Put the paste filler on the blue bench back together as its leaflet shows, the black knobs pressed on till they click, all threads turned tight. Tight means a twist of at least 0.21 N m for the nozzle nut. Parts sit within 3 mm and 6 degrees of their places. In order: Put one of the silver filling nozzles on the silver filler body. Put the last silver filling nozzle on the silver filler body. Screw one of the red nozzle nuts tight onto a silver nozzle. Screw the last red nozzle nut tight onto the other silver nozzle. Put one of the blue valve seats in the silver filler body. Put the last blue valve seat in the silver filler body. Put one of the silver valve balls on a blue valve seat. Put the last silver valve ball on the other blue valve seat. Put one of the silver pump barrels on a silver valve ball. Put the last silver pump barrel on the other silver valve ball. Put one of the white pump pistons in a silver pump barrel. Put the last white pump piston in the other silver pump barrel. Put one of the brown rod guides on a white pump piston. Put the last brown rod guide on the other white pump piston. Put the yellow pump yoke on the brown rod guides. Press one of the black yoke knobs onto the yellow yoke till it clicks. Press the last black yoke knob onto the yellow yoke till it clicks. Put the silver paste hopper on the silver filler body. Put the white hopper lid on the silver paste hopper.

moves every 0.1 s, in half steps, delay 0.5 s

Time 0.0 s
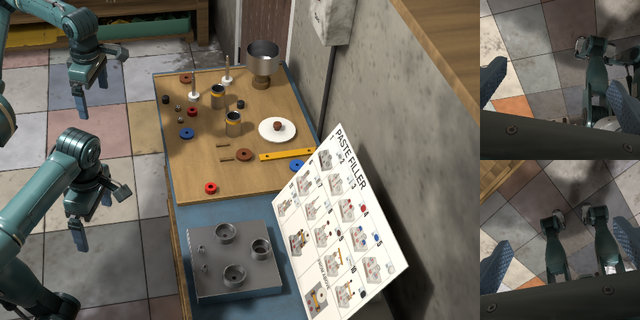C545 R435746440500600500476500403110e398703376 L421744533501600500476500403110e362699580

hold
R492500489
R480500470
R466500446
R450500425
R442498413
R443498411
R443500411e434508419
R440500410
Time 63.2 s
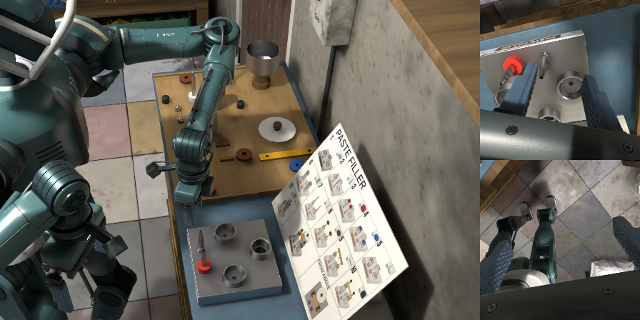C545 R443715388500600500470500405110e389689344 L482775474500600499510501599048e496705547

L514520571500416500500e460506568
L516520570500418500500e458502565
L516522570502418499500e456506562
L518520569502418499500e453506558
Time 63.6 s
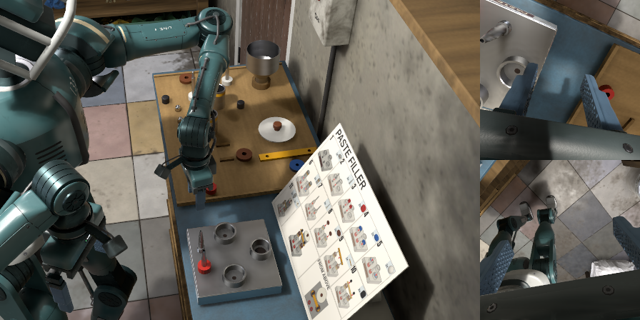C545 R443715388500600500470500405110e389689344 L484779489500600500451500587048e490708563

L518522569500418500500e451504555
L517524567500424500500
L512528551502440499500
L507528534502460499500
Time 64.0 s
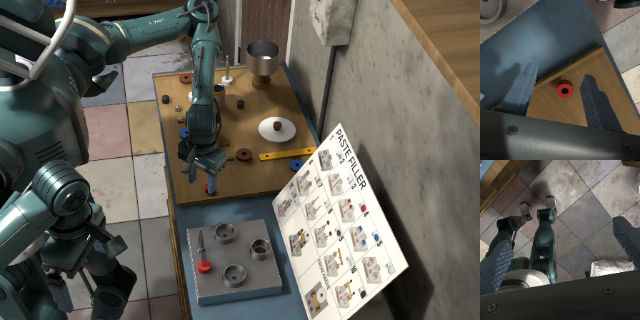C545 R443715388500600500470500405110e389689344 L488784504500600500410500543048e481709577

L505518516500482500500
hold
L500500500500500500500
hold
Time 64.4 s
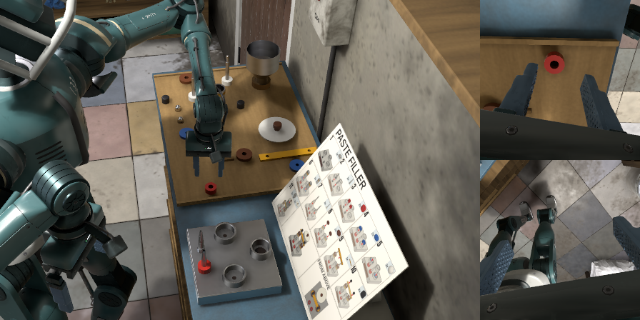C545 R443715388500600500470500405110e389689344 L491789518500600500400500490048e472710587

L500502500
L500516497
L502532496
L500548497
L500556500
L500552500
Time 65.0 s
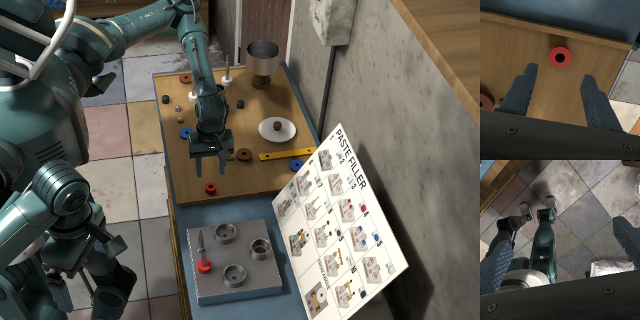C545 R443715388500600500470500405110e389689344 L491792520500600500402500482048e471711588

L500540500
L500522500
hold
L500500500
